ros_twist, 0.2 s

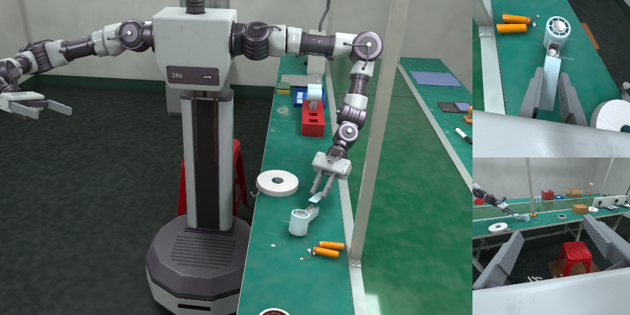R 503 -314 1071, 35 93 -7, 91 -32 27, 104. L 417 435 809, 75 -37 -55, -44 -90 0, 24. Camera 1569 339 1562, -87 -11 -48, -13 99 1

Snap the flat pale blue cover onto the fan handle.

right_twist: {linear: {x: 0.000, y: 0.000, z: 0.000}, angular: {x: 0.00, y: 0.00, z: 0.00}}
right_gripper: {position: 0.104}
left_twist: {linear: {x: 0.026, y: -0.022, z: 0.002}, angular: {x: 0.24, y: -0.09, z: 0.04}}
left_gripper: {position: 0.000}
